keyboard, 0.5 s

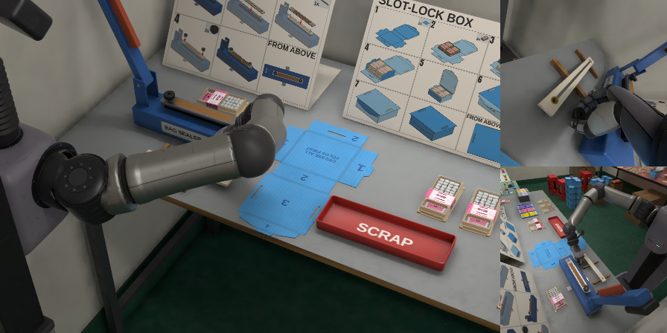R -85 1220 1375, 0 100 0, -87 0 50, 18, tips 12 24 104, 19 54 105, 4 55 105, -9 37 47. Camera 1239, -2 67 75, 100 3 0

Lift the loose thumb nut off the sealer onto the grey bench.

> f3 s1 x15
